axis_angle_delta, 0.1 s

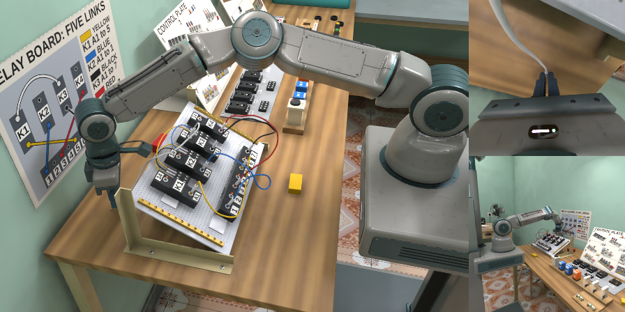R 713 193 33, 1 1 -100, -42 91 0, 5. Base. Camera 280 762 708, 20 -74 -64, -97 -25 -1

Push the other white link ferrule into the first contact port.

position: 0.0 0.0 0.0; rotation: 0.25 -0.82 -0.51 0.1; gripper: 0.0
base: 0.0 0.0 0.0
